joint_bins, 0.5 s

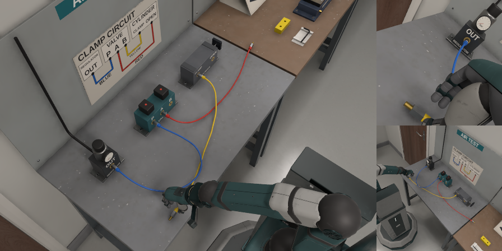R joints 76 -12 141 13 9, 169 -366 44, 9 1 -100, 11 -99 0, 27, tips 15 26 124, 21 68 125, 4 68 125. Torso joints 482. Base. Camera 461 -56 1238, -41 -34 -85, -63 77 -1

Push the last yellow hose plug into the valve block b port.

125 140 134 110 128 72 128 128 128 128 128 128 128 128 128 128 128 128 128
